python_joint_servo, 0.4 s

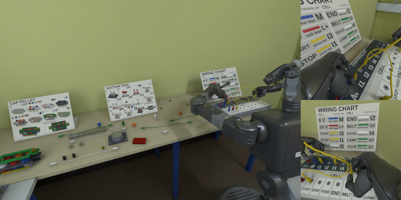R joints 113 81 -93 110 -80 43 -135, 536 -290 900, 6 64 -77, 100 -9 0, 2, tips 17 34 107, 18 56 108, 7 45 63, -10 43 56, -22 42 51. L joints 101 17 -84 72 100 -46 33, 613 -104 866, -29 -52 -80, -87 50 0, 14, tips 16 -26 107, 18 -66 108, 7 -43 75, -10 -41 65, -21 -39 59. Torso joints 140. Base. Camera -379 742 1496, 88 -15 -46, -20 -98 -6
right.servo_j([1.966, 1.419, -1.624, 1.927, -1.390, 0.755, -2.354])
right.gripper.move(0.002)
right.move_thumb(0.017, 0.034, 0.107)
right.move_index(0.018, 0.056, 0.108)
right.move_middle(0.007, 0.045, 0.063)
right.move_ring(-0.010, 0.043, 0.056)
right.move_little(-0.022, 0.042, 0.051)
left.servo_j([1.765, 0.292, -1.466, 1.263, 1.741, -0.795, 0.577])
left.gripper.move(0.014)
left.move_thumb(0.016, -0.026, 0.107)
left.move_index(0.018, -0.066, 0.108)
left.move_middle(0.007, -0.043, 0.075)
left.move_ring(-0.010, -0.041, 0.065)
left.move_little(-0.021, -0.039, 0.059)
torso.move(0.140)
base.move(0.000, 0.000, 0.000)

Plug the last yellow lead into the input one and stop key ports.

right.servo_j([2.078, 1.303, -1.723, 2.096, -1.700, 0.775, -1.955])
right.gripper.move(0.001)
right.move_thumb(0.017, 0.037, 0.105)
right.move_index(0.019, 0.050, 0.105)
right.move_little(-0.021, 0.042, 0.051)
left.servo_j([1.873, 0.300, -1.392, 1.190, 1.836, -0.942, 0.528])
left.gripper.move(0.012)
left.move_thumb(0.018, -0.028, 0.106)
left.move_ring(-0.010, -0.040, 0.066)
